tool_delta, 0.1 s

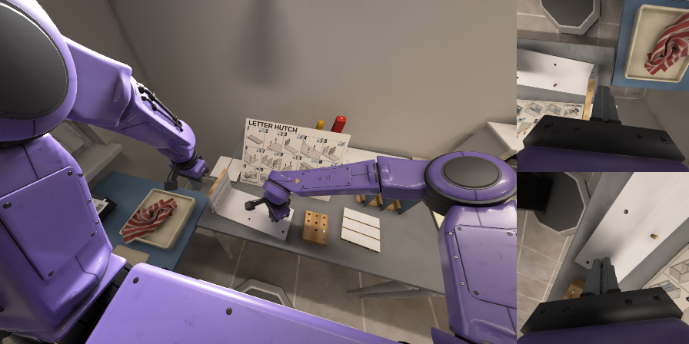R 58 607 263, 0 100 0, -43 0 90, 6. L -204 490 324, 0 100 1, -94 -1 35, 0. Base. Head 14 52. Camera 698, 0 79 61, 100 0 0

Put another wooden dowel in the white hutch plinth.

R532523501500500482494 L500500500 B500500500
